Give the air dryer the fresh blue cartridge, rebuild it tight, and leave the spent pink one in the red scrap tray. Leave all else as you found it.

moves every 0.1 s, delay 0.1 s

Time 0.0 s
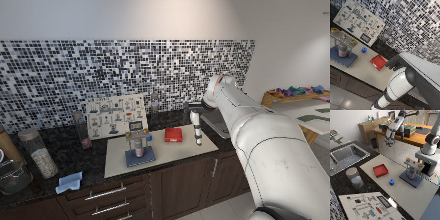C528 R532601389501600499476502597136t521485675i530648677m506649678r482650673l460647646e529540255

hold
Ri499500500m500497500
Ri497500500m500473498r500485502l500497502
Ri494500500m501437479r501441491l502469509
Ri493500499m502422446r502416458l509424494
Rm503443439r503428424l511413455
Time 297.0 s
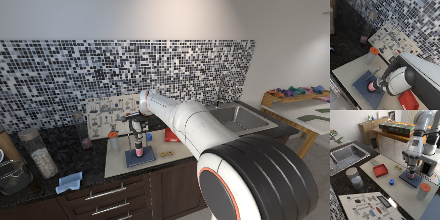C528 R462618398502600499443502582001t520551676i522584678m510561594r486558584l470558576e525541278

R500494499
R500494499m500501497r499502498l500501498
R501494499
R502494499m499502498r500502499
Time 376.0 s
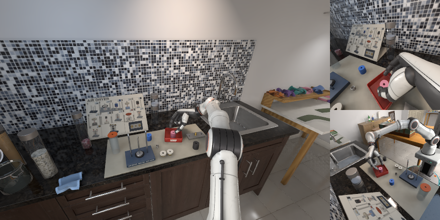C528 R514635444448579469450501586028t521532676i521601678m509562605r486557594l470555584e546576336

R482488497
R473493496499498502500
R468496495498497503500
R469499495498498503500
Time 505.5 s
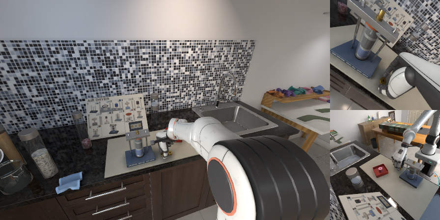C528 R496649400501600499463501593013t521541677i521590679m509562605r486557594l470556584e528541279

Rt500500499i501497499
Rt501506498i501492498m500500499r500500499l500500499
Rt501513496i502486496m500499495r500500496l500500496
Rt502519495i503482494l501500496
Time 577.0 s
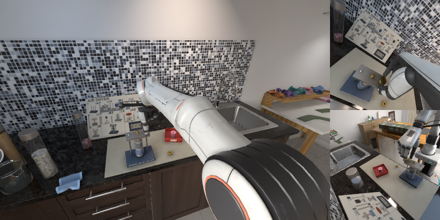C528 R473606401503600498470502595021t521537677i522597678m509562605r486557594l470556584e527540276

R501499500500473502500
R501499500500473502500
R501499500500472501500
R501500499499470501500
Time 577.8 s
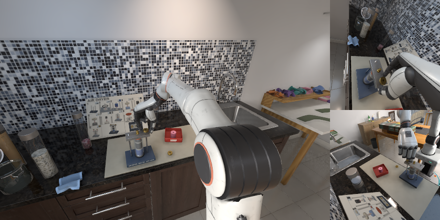C528 R473606401503600501406502534021t521537677i522597678m509562605r486557594l470555585e526544292

R501500499498476500500
R501500500498486500500
R501499499498493500500
hold
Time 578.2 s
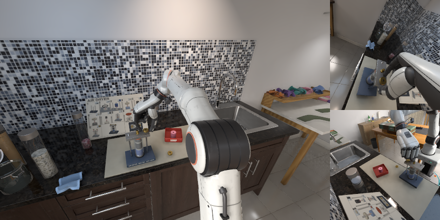C528 R473606400502600502400502499021t521537677i522597678m509562605r486557594l470555585e524548304

hold
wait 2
R500499499
hold
hold
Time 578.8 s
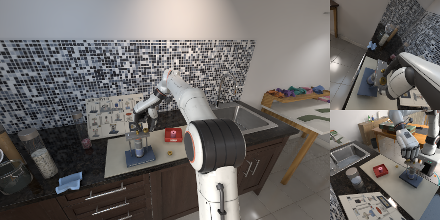C528 R473606400502600500400502497021t521537677i522597678m509562605r486557594l470555585e524549305

hold
Rt500506500i500495500
hold
Rt500506500
Rt500505500i500495500
Rt500500499i500495500
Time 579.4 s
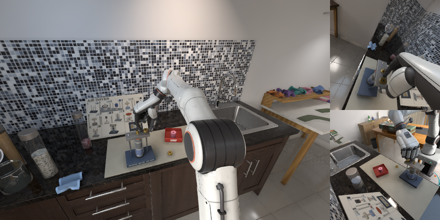C528 R473606400502600500400502497014t522542677i522593678m509562605r486557594l470555585e524549305

R500500499i500495500
Rt500507498i500495498r500501499l500500499
Rt501516497i501490497m500500496r500500496l500501497
R501499499t501522495i502485495l501501496
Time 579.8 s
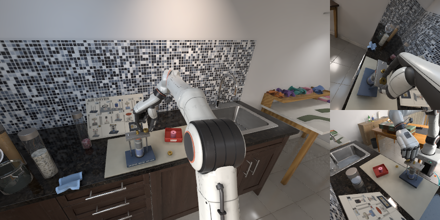C528 R473606400502600500400502497013t521542677i522589678m509562605r486557594l470555584e524549305

Rm500500495r500500496l501501496
R500499499501501500500i502484495m500500495r500500496l501501496
R500499499501505501500r500500496
R500499499500512501500m500500496r500501496l500501497
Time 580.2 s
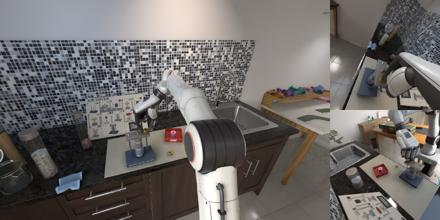C528 R473607400502600501400502499010t522544677i522589678m509562599r486557588l470557579e524549304

R500499500500520500500m500500496r500501496l500501497
R500499500501527500500
R500499499501533500500t503519494m500500496r499501496l500501497
R501499499501535500500m500500496l500501497
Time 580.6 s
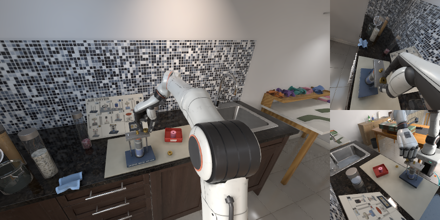C528 R473607401502600499406502533010t520544677i522589678m509562594r486558584l470558576e526544292

R501499500502533500500
R501499500502531500500m500501497r500502498l500501498
R501499500502529499500
R501499500502527499500
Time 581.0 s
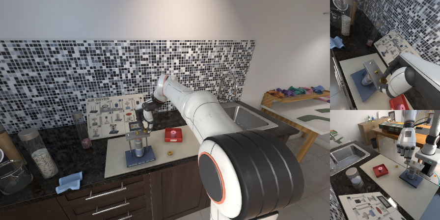C528 R473607401501600498433502574010t521544677i522589678m509563590r486559581l469559573e527541280

R501499500502527499500m500501499r499502499
R501499500501527499500
R501499500501527499500
R501499500501527499500
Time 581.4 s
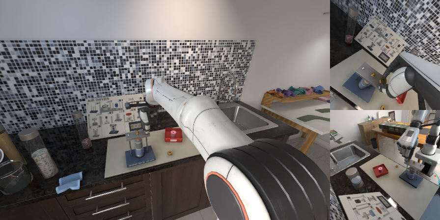C528 R473607401500600498469502595011t521544677i522589678m510564589r485561580l469560572e527540275

R501499500500529499500
R501499500500531499500
R501499500500534499500
R501499500500535498500
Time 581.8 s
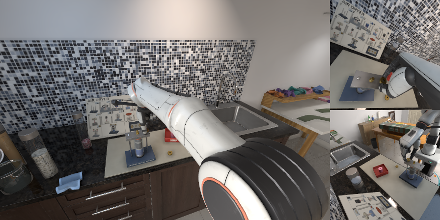C528 R473607402499600499515502599011t521545676i522589678m510564589r485561580l469560572e524541278

R501499500499532498500
R501499500499527499500
R501499500499518499500
R501499500499510499500
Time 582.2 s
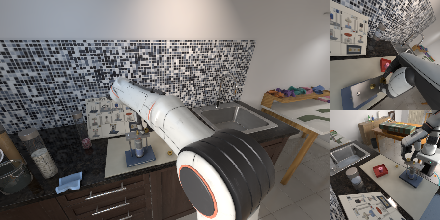C528 R473607402498600499554502584011t520544676i522589678m510564589r485561580l469560572e519542284

R502499500499505499500
hold
hold
Rt503512497i501490497
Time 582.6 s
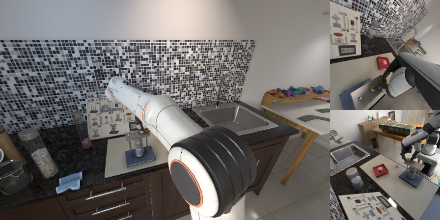C528 R473607402499600499562501579011t520544676i522589678m510564589r485561580l469560572e516543287

Rt501503499i501498499
Rt500499500i500501500
Rt500499500i500502500
R501499499t500499500
Rt500498500i499503500
Rt501494500i500505500m500500503r500499502l500499502
Rm500495506r500500505l501496504
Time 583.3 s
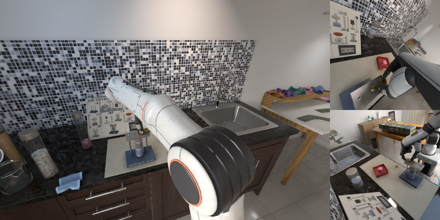C528 R473607402499600499562502579015t520541677i522591678m510564589r485561580l469560572e516543287

Rt501497500m499499508r500498505l500498506
Rm499498511r500497509l502497505
R501499499500499500500l501499507
R501499499500495500500t501500500m500500507r500501505l501499506
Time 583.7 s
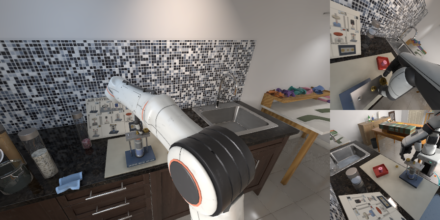C528 R473607402499600498562502579021t520536677i522596678m509562597r485559586l469557578e516543287

R501499499500488500500r500500503l500501504
R502499499500479500500m500501503r500500503l501500502
R502499499500471500500r500499502
R502499499500465501500r500499502l501500501
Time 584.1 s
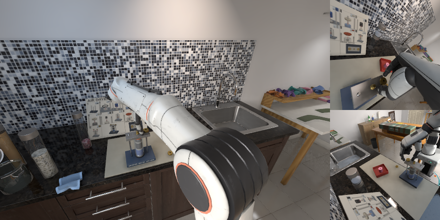C528 R473607402501600498541502591021t521537677i522596678m509561604r486558593l470556584e521541281

R501498499501463502500
R502498499501466502500
R502498499501469501500
R501499499501471501500
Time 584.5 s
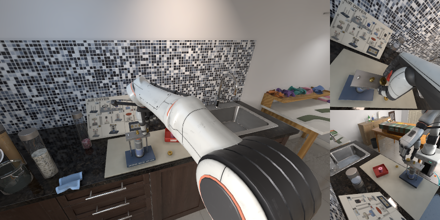C528 R473607402502600497489503599021t522537677i522596678m509562605r486557594l470556585e526540276

R501499499501472502500
R502499500500473502500
R502499500500473502500
R501499500500472502500
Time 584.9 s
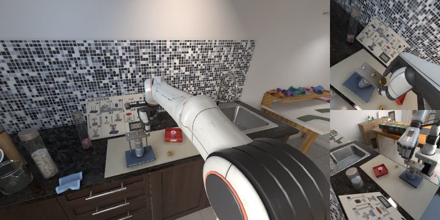C528 R473606401503600499448502586021t522537677i522596678m509562605r486557594l470556585e527540278

R501498500500471501500
R501499499499470501500
R501500499499469501500
R501500499499467501500
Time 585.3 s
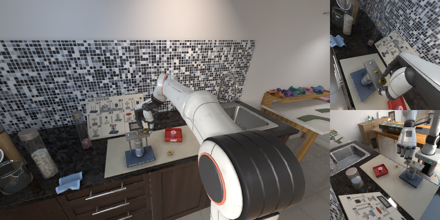C528 R473606401503600500416502554021t522537677i522596678m509562605r486557594l470556585e526542288

R501500499499466501500
R501500499498468501500
R501500499498475500500
R500500500498483500500
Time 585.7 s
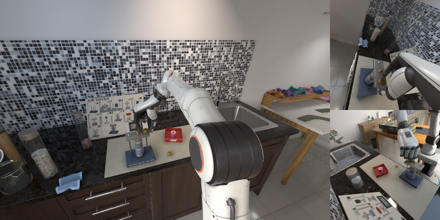C528 R473606401502600502400502508021t522537677i522596678m509562605r486557594l470556585e524548302

R500499499499491500500
hold
hold
hold
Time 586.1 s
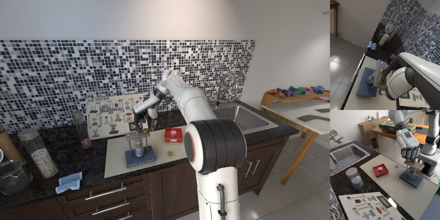C528 R473606400502600502400502496021t522537677i522596678m509562605r486557594l470556585e524549305

Rt500501500i500501500
Rt500505500i500497500
Ri499497500
Rt499505500
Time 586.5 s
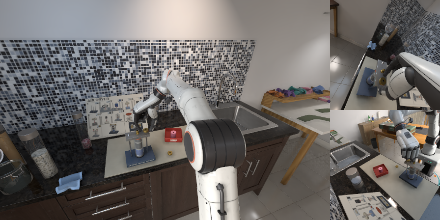C528 R473606401502600501400502497018t522539677i522596678m509562605r486557594l470556585e524549305

Rt499504500i499497500
Rt500499500i500496500
Ri500496500
Ri500496500
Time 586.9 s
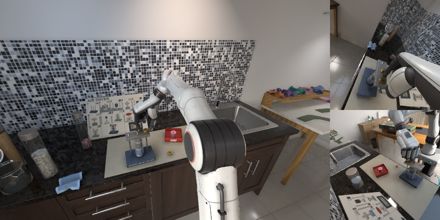C528 R473606401502600501400502497015t521541677i522592678m509562605r486557594l470556585e524549305

Ri500496500
Ri500496500
Ri500498500
R501499499500503500500t500507499i500495499m500500499r500500499l500500499
R501499499500507500500t501513497i502489497m500500496r500500496l500500496
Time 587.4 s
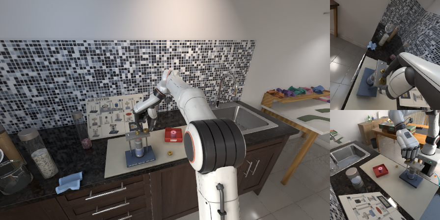C528 R473606401502600501400502498014t521540677i522589678m509562605r486557594l470556584e524549305

R502499499500514500500t502519495i503483494m500500495l501500496
R502499499500522500500m500500495r500500496l501501496
R501499499501530500500t502518495i502483494m500500495r500500496l501501496
R501498499501535500500i502483495m500500496r500501496
